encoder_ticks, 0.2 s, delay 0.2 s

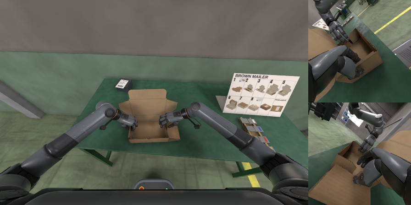R joints 18 48 -35 107 100 -59 -66, 451 -77 68, -2 36 -93, -4 93 36, 39, tips 17 20 123, 26 75 125, 6 75 125, -15 76 121. L joints 11 49 -30 117 76 -71 -50, 436 149 59, 0 0 -100, -1 100 0, 3, tips 17 -37 123, 24 -57 124, 6 -57 124, -13 -57 120. Torso joints 765. Base. Head 0 49. Camera 126 -1 667, 66 0 -75, 0 -100 0
2248,2592,1654,3266,3187,1375,1299,39,17,20,123,26,75,125,6,75,125,-15,76,121,2173,2611,1709,3377,2912,1246,1476,3,17,-37,123,24,-57,124,6,-57,124,-13,-57,120,765,0,0,2048,2047,2604

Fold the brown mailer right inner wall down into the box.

2322,2604,1552,3314,3003,1368,1482,41,17,17,124,26,75,125,6,75,125,-15,76,121,2171,2608,1705,3367,2911,1247,1470,0,21,-64,111,23,-41,118,6,-49,121,-13,-54,118,765,0,0,2048,2045,2605
